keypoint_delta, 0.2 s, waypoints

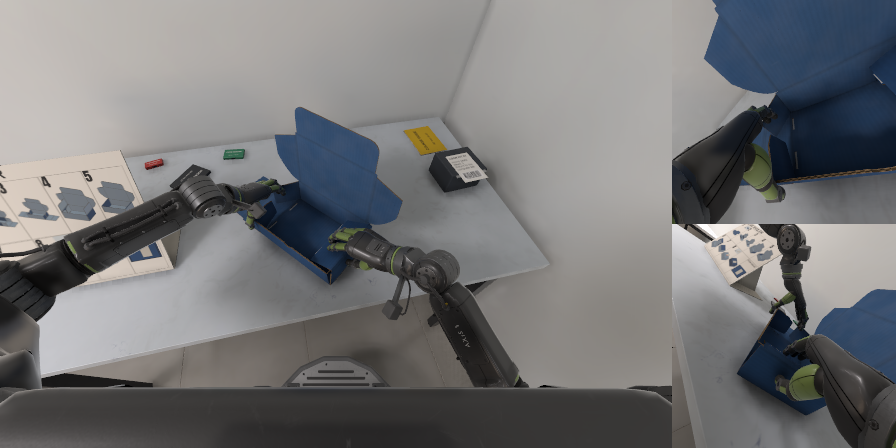R 30 563 285, -32 92 24, -74 -40 55, 44, tips 16 43 123, 21 99 126, 4 106 125, -12 107 121, -28 103 103. L -180 560 417, 10 99 2, -36 6 -93, 96, tips -13 -2 119, 21 -124 111, 4 -126 111, -16 -127 109, -29 -118 91. Base. Head 0 55. Camera 1419, 0 82 57, 100 0 0

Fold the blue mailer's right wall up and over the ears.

R500501500489493508510505492t500502499i500496501m500500500r500500500l500501499 L501502501498500496499502496t500500500i500500500m500500500r501503502l500499499 B500500500
